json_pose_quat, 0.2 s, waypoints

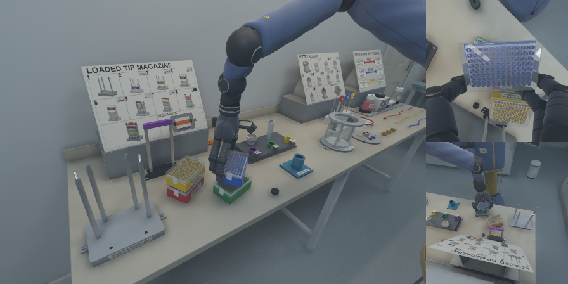R 689 -159 131, 1 0 -100, -15 99 0, 101, tips 0 -63 177, 15 75 177, -15 45 178. Base. Camera 433 357 542, 44 -74 -50, -85 -53 4
{"arm": {"position": [0.689, -0.159, 0.131], "rotation": [0.006, -0.077, 0.997, 0.000], "gripper": 0.101, "thumb": [0.000, -0.063, 0.177], "index": [0.015, 0.075, 0.177], "middle": [-0.015, 0.045, 0.178]}, "base": [0.000, 0.000, 0.000]}

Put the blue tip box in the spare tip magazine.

{"arm": {"position": [0.683, -0.116, 0.150], "rotation": [0.003, -0.232, 0.973, 0.001], "gripper": 0.087, "thumb": [0.000, -0.042, 0.176], "index": [0.015, 0.042, 0.177]}}
